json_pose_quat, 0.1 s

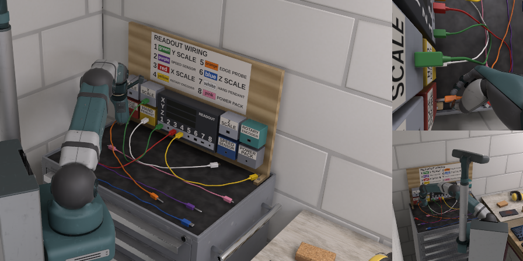R 419 647 65, 25 72 -64, -15 -63 -76, 0, tips 9 29 124, 22 47 120, 5 40 64. Base. Camera -255 -1235 1118, 41 78 -48, 90 -43 6
{"arm": {"position": [0.419, 0.647, 0.065], "rotation": [0.414, -0.898, 0.122, -0.083], "gripper": 0.000, "thumb": [0.009, 0.029, 0.124], "index": [0.022, 0.047, 0.120], "middle": [0.005, 0.040, 0.064]}, "base": [0.000, 0.000, 0.000]}

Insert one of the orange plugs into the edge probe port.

{"arm": {"position": [0.420, 0.648, 0.065], "rotation": [0.416, -0.898, 0.122, -0.081], "thumb": [0.015, 0.042, 0.121], "index": [0.020, 0.039, 0.115]}}
